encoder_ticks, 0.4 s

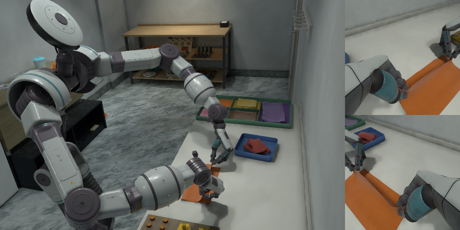R joints 61 40 -58 91 70 -64 36, 686 -105 54, -42 36 -84, 91 25 -34, 0, tips 20 44 153, 30 60 154, 6 61 154. L joints 103 40 -121 83 118 -35 13, 709 143 58, -46 -28 -84, -85 40 34, 0, tips 21 -48 154, 31 -64 155, 6 -61 154. Torso joints 531. Base. Camera 832 -1210 1024, -21 87 -45, 98 20 -7
2738,2506,1392,3083,2842,1320,2456,0,20,44,153,30,60,154,6,61,154,3219,2504,672,2992,3387,1652,2193,0,21,-48,154,31,-64,155,6,-61,154,531,0,0,2048

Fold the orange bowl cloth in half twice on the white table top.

2743,2491,1390,3045,2858,1311,2437,0,22,51,151,29,56,153,6,60,153,3197,2491,690,2955,3408,1628,2170,1,22,-63,149,29,-53,152,6,-59,153,531,0,0,2048
